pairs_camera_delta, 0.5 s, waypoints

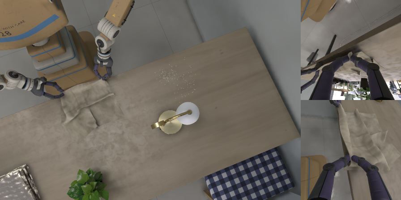R -461 -38 1161, 68 22 70, 11 91 -40, 0, tips 0 -7 148, 0 9 148. L -252 -121 1176, -21 62 75, 96 27 5, 0, tips 0 6 147, 0 -10 147. Camera 1937, 0 -17 -99

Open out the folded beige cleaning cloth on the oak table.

R: position x=-9 y=-20 z=+17 rotation rx=-0.7 ry=-1.8 rz=-0.7 thumb thumb_x=+0 thumb_y=+14 thumb_z=-6 index index_x=+0 index_y=-18 index_z=-8 | L: position x=-8 y=-19 z=+16 rotation rx=+1.4 ry=+2.4 rz=+2.3 thumb thumb_x=+0 thumb_y=-11 thumb_z=-5 index index_x=+0 index_y=+16 index_z=-7
